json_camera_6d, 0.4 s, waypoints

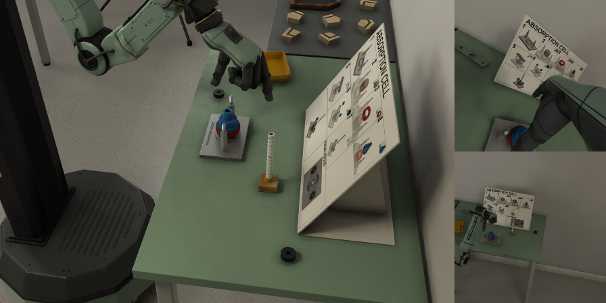R 34 -148 1262, 1 76 65, 89 30 -36, 82, tips 20 -13 148, 20 125 148, 8 52 90, -14 48 79. Camera 851, -1 -76 -66
{"arm": {"position": [0.034, -0.148, 1.262], "rotation": [0.464, -0.580, 0.669, 0.886, 0.298, -0.357], "gripper": 0.082, "thumb": [0.020, -0.013, 0.148], "index": [0.020, 0.125, 0.148], "middle": [0.008, 0.052, 0.090], "ring": [-0.014, 0.048, 0.079]}}

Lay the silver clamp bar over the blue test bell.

{"arm": {"position": [0.059, -0.168, 1.305], "rotation": [0.461, -0.582, 0.670, 0.888, 0.295, -0.354], "gripper": 0.064, "thumb": [0.020, -0.002, 0.149], "index": [0.020, 0.107, 0.150], "middle": [0.007, 0.052, 0.090], "ring": [-0.014, 0.049, 0.079]}}
